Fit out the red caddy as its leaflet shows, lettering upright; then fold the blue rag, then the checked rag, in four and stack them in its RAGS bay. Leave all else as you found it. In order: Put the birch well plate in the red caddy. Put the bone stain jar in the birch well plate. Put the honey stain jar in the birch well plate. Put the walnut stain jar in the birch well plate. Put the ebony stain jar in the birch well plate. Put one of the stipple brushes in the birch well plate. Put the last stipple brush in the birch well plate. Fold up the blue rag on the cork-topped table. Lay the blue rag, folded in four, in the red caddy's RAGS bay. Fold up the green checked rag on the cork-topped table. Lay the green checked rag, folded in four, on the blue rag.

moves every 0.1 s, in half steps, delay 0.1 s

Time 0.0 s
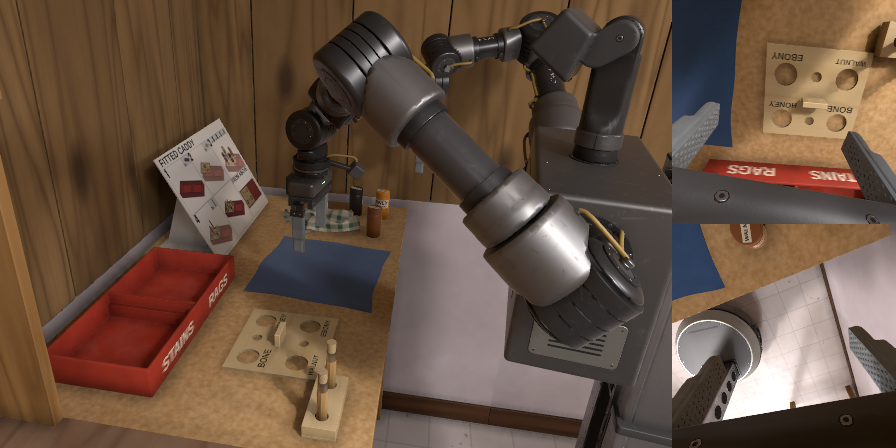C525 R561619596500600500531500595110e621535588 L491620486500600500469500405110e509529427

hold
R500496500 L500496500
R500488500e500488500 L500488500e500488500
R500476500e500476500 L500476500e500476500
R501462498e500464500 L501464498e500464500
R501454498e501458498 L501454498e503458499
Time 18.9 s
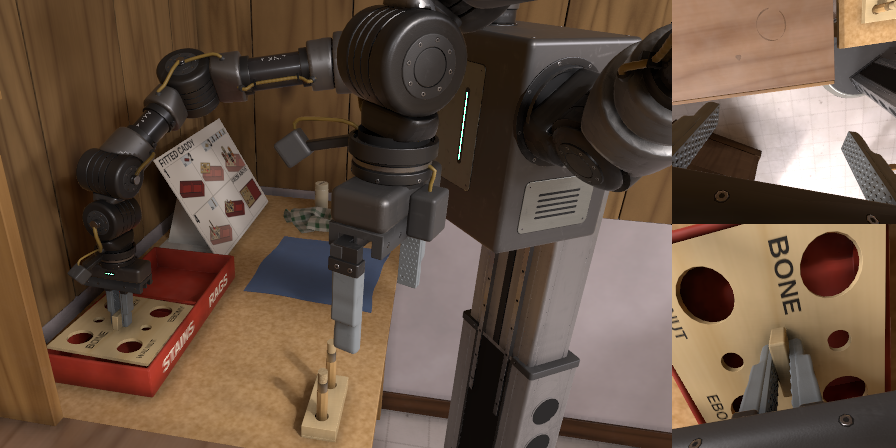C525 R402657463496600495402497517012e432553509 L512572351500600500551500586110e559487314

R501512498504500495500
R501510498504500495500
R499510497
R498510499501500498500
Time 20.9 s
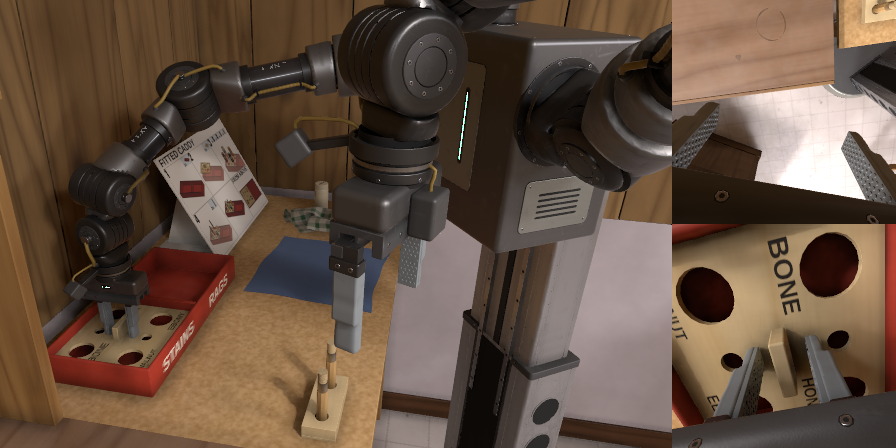C525 R402662463500600499402500517041e433557502 L512571352500600500551500586110e559487314

hold
R500492500
R500468500
R500440500
R500412500
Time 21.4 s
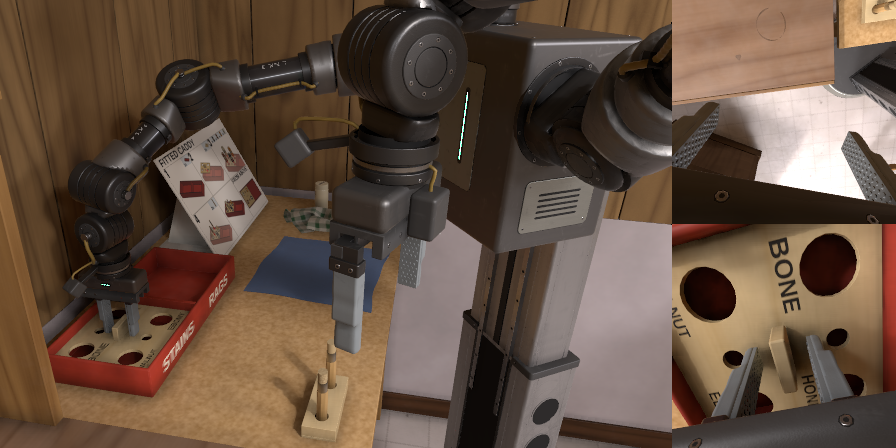C525 R402660462500600499402500517041e433555503 L512572351500600500551500586110e559487314

R505402508500498500509
R521418542500490500500
R537446578503480499521e498448589
R550474606503474499500e508462610
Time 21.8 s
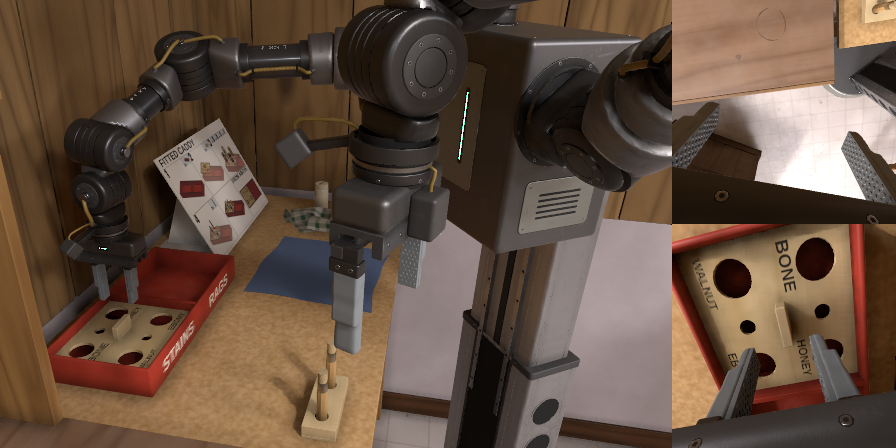C525 R404642466500600499401500515050e431543513 L512572351500600500551500586110e559487314

R555492619501472498506e516476622
R560502625501470498500e525484625
R558500623501470498504
R559500621501470498500
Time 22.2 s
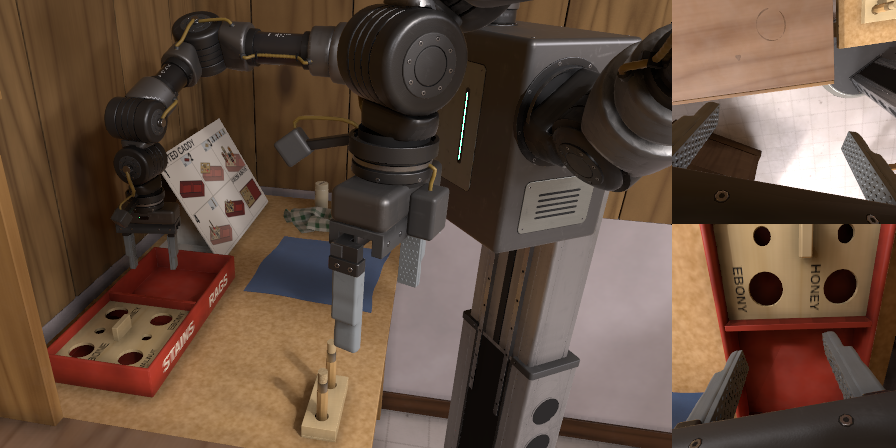C525 R414639489500600500400500495068e435537537 L512571352500600500552500586110e559487314

R558500618500470500500
R561502621500470500500
R559500621500470500503e576520621
R560500625501470498500e590522617
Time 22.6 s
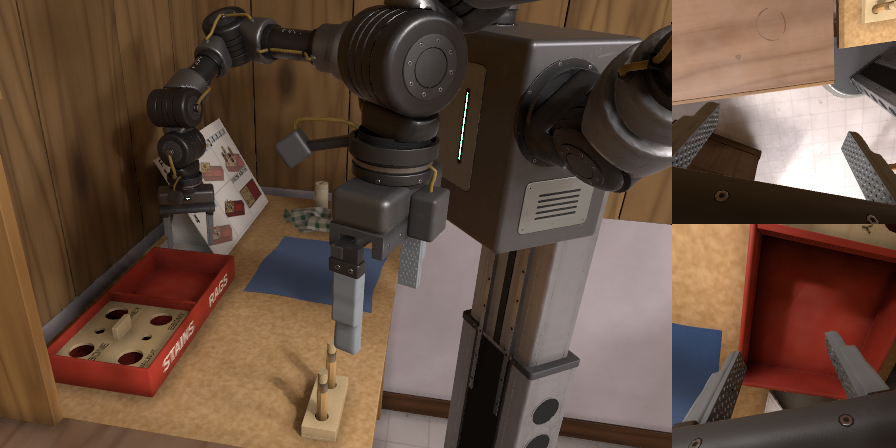C525 R427639514499600500404499473072e445536562 L512572351500600500551500586110e560487314

R558500624501470498500
R557500620500470500500
R560500619500470500500
R559500621502470501500
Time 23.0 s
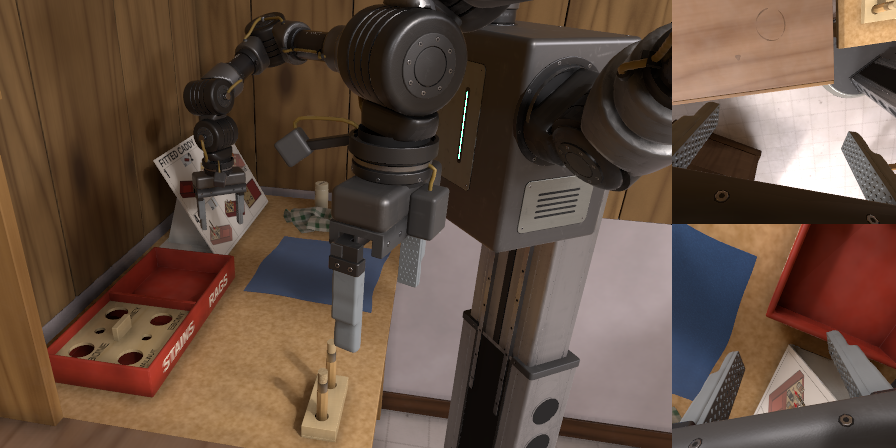C525 R439639539500600499412500453075e466540585 L512571352500600500551500586110e559487314

R557500620500472500500
R558500623501470498500
R560500623501470498500
R558500623502470501500
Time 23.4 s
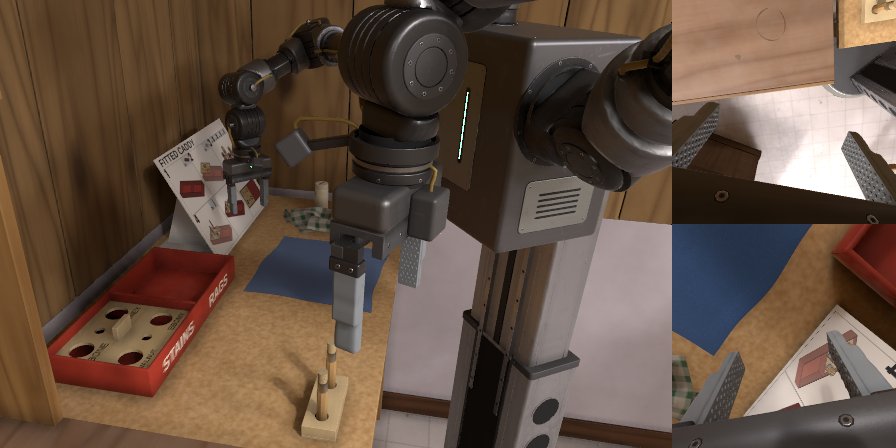C525 R451639564500600499423500436075e492543600 L512571352500600500551500586110e559487314

R559500621502470501500
R559500621500470500500
R557500620500470500500
R557500620502470501500e573492506
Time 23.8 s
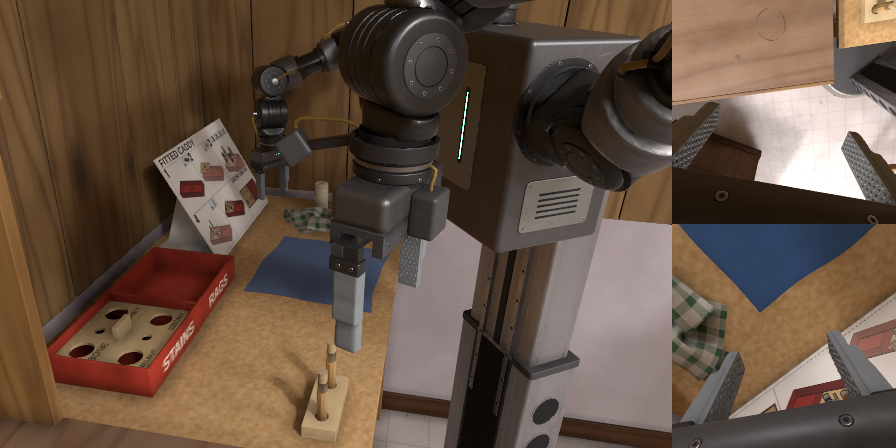C525 R463639590500600499439500421075e515544606 L512571352500600500551500586110e559487314

R557500620502470501500e561492504
R558500623500468500500e547488501
R558500623500468500500e530486501
R558500623502470501500
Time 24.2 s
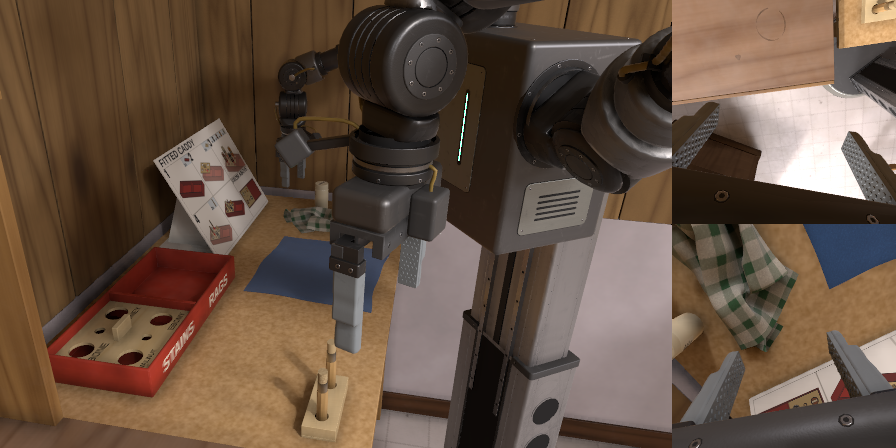C525 R475639615500600499457499410075e528541607 L512571352500600500551500586110e560488314

R556504617502470501500
R548516604502472501500
R537528582502478501500
R523538552503486499500
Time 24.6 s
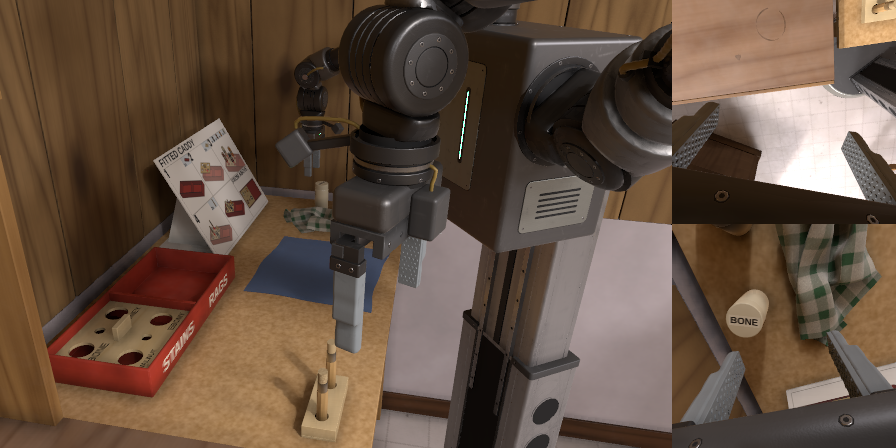C525 R487640639500600499477499403075e528539607 L512571352500600500552500586110e559487314

R510540525e484534496
R502526507
hold
R501500498
